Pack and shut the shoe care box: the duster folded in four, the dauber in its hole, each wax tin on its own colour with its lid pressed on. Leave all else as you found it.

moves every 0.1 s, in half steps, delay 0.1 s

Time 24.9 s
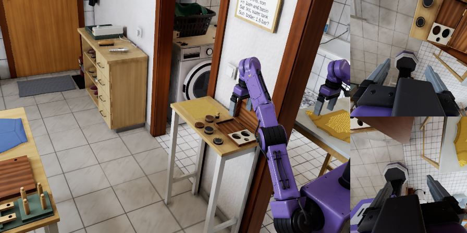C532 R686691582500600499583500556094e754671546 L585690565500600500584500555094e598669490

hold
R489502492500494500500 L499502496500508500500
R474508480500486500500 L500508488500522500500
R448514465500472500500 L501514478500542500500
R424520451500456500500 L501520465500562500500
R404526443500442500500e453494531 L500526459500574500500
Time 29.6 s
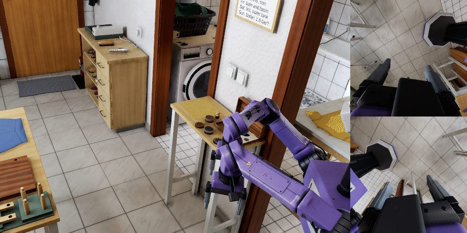C532 R560707477500600501401500516094e605674544 L552707436500600500598500483094e612657377

L499498504 B500500519
B500500509
R499500504 L499500504
hold
hold
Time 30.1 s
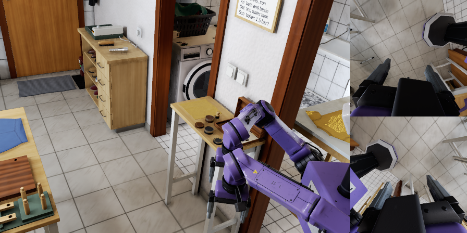C532 R559707470500600501401500511094e600673539 L553707429500600500599500489094e617657374

hold
hold
hold
B503500498
B508500495
B512500492
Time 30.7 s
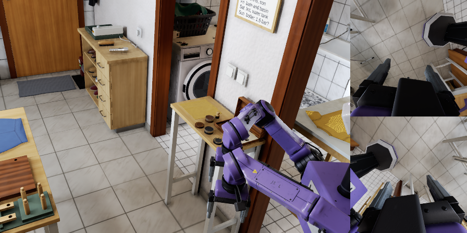C532 R558707471500600501401500511094e600674540 L553707429499600500599501488094e616657374

B517500489
B521500486
B525500483
B529499480
B534499478
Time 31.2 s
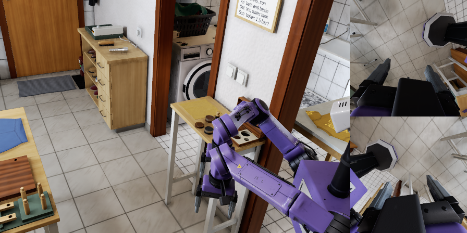C532 R550707476500600501401500515094e594674543 L542707435499600500599501484094e603657377

B538499476
B542499474
L498500502 B546499471
R500500502 B549499469
B552498466
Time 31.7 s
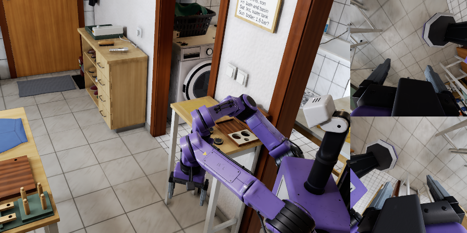C532 R529707489500600501403500526094e578674553 L517707449499600500597501474094e568657387

B555498463
B559498463
B562498461
B564497458
B566497457
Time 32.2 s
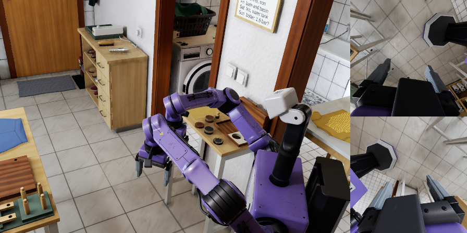C532 R507707509500600501407500538094e565673564 L490707470499600500592501462094e536657401

B569497457
L502500502 B571497456
B572497454
B573497453
R502500502 B575496452
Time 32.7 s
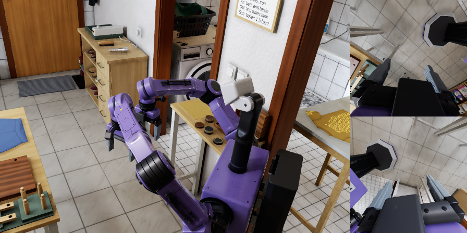C532 R481707538501600501415500553094e548673583 L458707503500600500585500447094e492657427

B576496451
B576496452
B576496452
B577496452
B577496452
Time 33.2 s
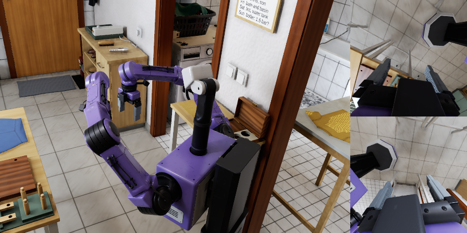C532 R459707576501600501426500568094e533674607 L430707546500600500573500432094e449657464

B576496452
B575496453
B574497454
B573497454
B571496453
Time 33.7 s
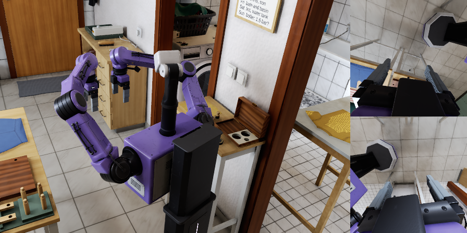C532 R444707616501600500440500580094e523674633 L410707591500600500560500420094e414657508

B570496454
B568497458
B566497461
B563497461
B560497462
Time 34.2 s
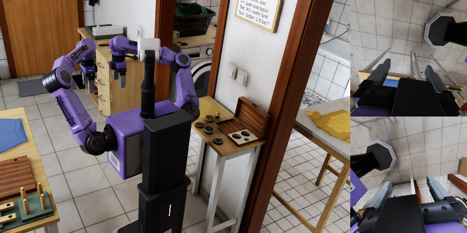C532 R437707658501600500456500590094e518674663 L400707641500600500544500410094e386657562

B557498465
B555498468
B552498469
B548498471
B544499475
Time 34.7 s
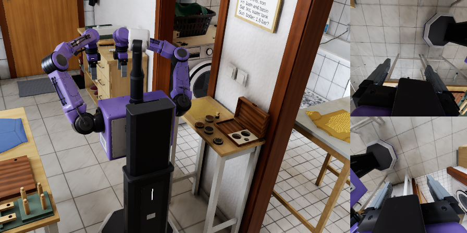C532 R437707690501600500468500595094e518674683 L398707678500600500531500405094e374657600

B540499478
B536499479
B532499481
R498500498 L498500498 B528500484
B524500488
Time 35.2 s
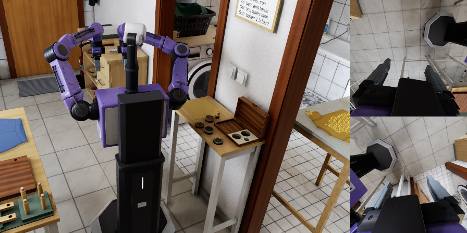C532 R440707711501600500477500597094e519674696 L399707702500600500523500403094e368657626

B520500489
B516500491
B511500493
R502498498 B506500495
B502500495
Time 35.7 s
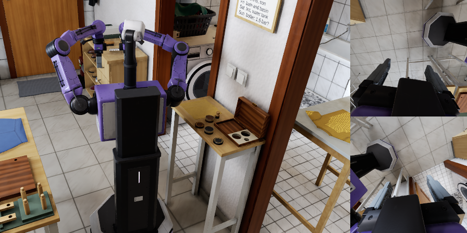C532 R440707720501600500480500598094e518674702 L399707713500600500520500402094e366657635

B500500492
B500500485
B500500477
L504500503 B500500470
B500500463
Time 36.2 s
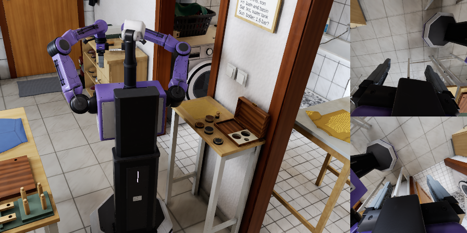C532 R445707721501600500485500599094e524673698 L404707715500600500515500401094e368657641

R502500498 B500500456
B499500449
B499500443
B500500437
B500500432
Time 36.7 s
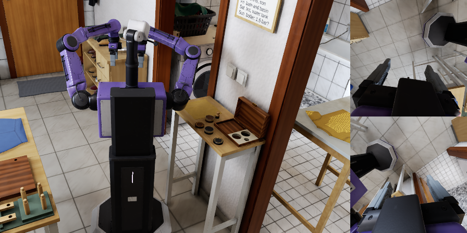C532 R464707721501600500501500600094e537674687 L422707723500600500499500400094e374657654

R502500500 L502500500 B500500428
B500500424
L502498498 B500500420
B499500418
B499500416
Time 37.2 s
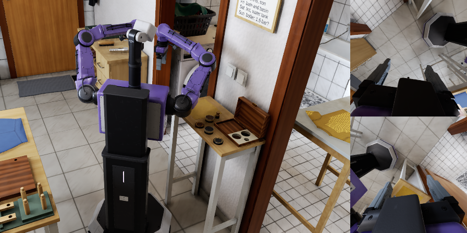C532 R495707716501600500528500596094e556674664 L456707729500600500472500404094e391657676

R500498498 B500500415
L500500498 B500500415
B500500416
B500500418
B500500420
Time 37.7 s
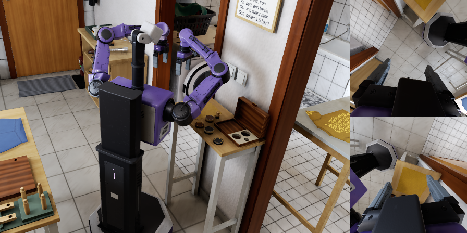C532 R528707700501600499556500583094e569673631 L494707724500600500443500418094e416657694

B499500423
B499500426
B500500431
B500500436
R500500502 L500500502 B500500442
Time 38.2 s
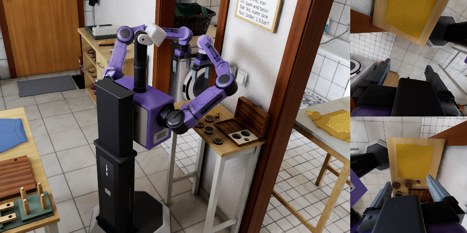C532 R553707675500600499578500562094e572673594 L528707708500600501421500438094e446657703

L498500502 B500500448
R498500502 B500500455
B499500462
B499499469
L498498502 B500499477
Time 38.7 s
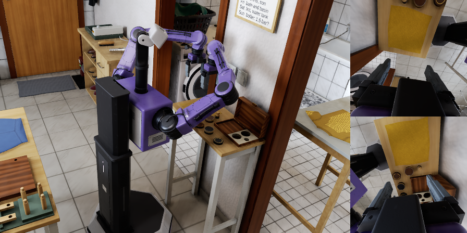C532 R563707659500600499587500549094e569673579 L543707696500600501412500452094e460657704

B500499485
R499500504 L497500504
hold
L498500502
hold
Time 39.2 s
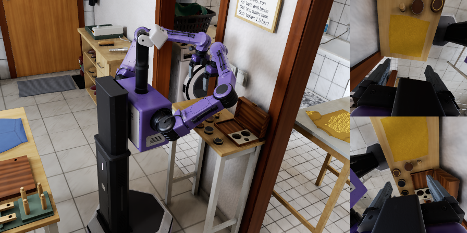C532 R565707654500600499590500544094e567673574 L547707692500600500410500456094e464657704

hold
R500514508 L504516503 B500500500
R498534520500498500500 L504536509500498500500
R499562536500496500500 L507566518500496500500
R500586551500494500460e520546541 L509590524500494500460
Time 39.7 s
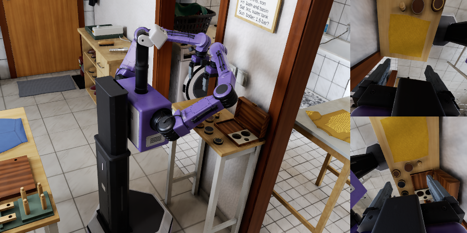C532 R565709655500600499590500544094e567674575 L547709692500600501410500456094e464658705

R500602559500494500460e522558550 L509606526500494500460
R500610559500494500460 L505612524500494500460
R500612549502496500476 L500612518500496500475
R499612536 L498608512e512532531
R498598520 L499590506
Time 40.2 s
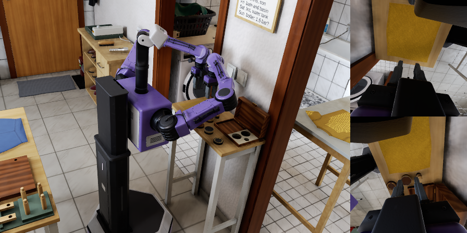C532 R565729666500600498588501548030e571685584 L549730697500600500412500453030e467663710

R500578510 L502568502
R499548504 L502540502
Re506518499
hold
hold
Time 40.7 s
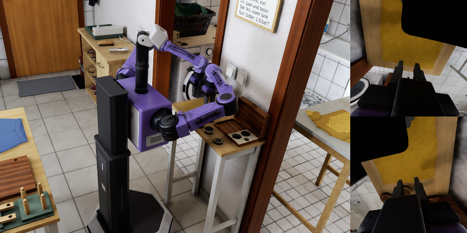C532 R565743669500600499588500548030e574692586 L549743698500600501412500452030e469667714

hold
hold
R500500498
hold
hold
R500500500
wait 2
R500520498 L498518498
R501540496500498500500 L496538497
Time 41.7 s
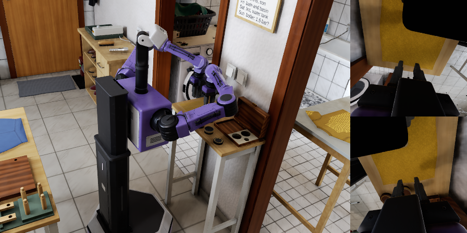C532 R565744669500600500588500548030e574693586 L549743698500600501412500452030e469667714

R501560494 L496558497
R501566494e511534496 L500564500498500500500
R499558496e511534498 L500558500
R496544497 L498546500
R498524500 L498528502
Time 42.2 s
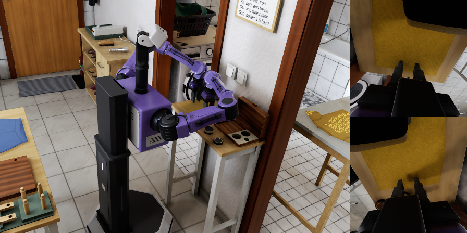C532 R565755668500600499587500549030e576699585 L549754698500600500412500452030e472670716

hold
hold
hold
hold
R500502500500500500490 L500502500500500500490
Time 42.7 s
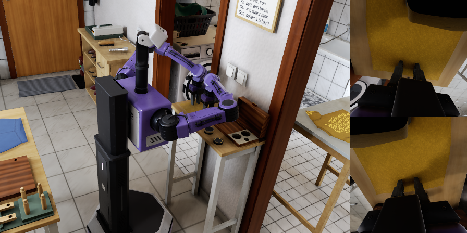C532 R565757668500600500587500549030e576699585 L548757698500600500412500452030e472671716

R500502498498500500490 L500502500500500500490
R500502498498500500490 L500502500500500500490
R500502500500500500490 L500502500500500500490
R500502500500500500495 L500502500500500500495
R500502500500500500495 L500502500500500500495
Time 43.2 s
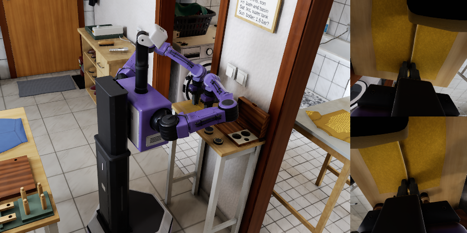C532 R564757668500600499587500549004e576699585 L548757698500600500412500452008e472671716

hold
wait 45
R495480497 L495478497
R488456491 L486454491
R464426478e492456482 L462428478e454466494
R436408462e489444473 L438412463e434458492
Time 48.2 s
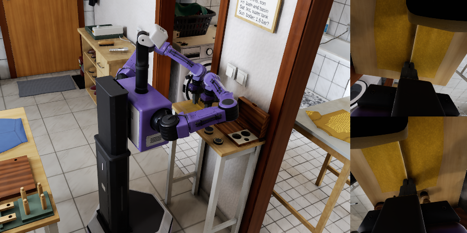C532 R564755668500600499587500549003e576697585 L548754698500600500412500452002e471669715

R414402451e484434468 L416404454e414454490
R410408451e481434472 L409406454500500502500e410458489
R439436467497500505500 L439434471499500506500
R484470490494500509500 L483470494496500511500
R535512518491500514500 L534514523492500517500
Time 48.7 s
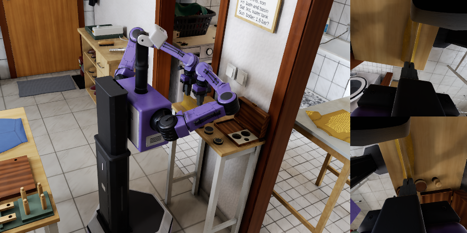C532 R549737660501600500587500549003e573686579 L533736690501600500412501452002e455661714

R574544538488500516500 L568548545490500518500
R589562545490500516500e509556545 L583564552490500518500
R587566545491500514500e507560546 L582568550493500515500
R573564534493500513500 L571564541493500513500
R562562525494500511500 L559562533496500511500
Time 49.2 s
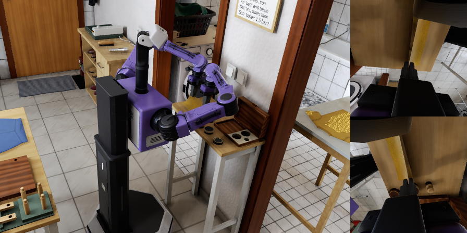C532 R561743666489599493587512549003e574692586 L544744697489599493413487453002e470668714

R549558520494500509500 L546558526496500509500
R539552516494500507500 L532550521496500507500
R526536512 L519534514
R513520505
hold
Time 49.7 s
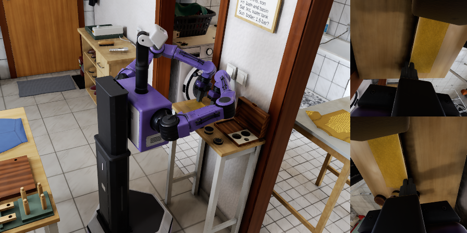C532 R570754671482598489585521548003e573700593 L554755701482598489414479453002e483677713

hold
hold
hold
R502502498500500500519 L499500504502500500520
L499500504
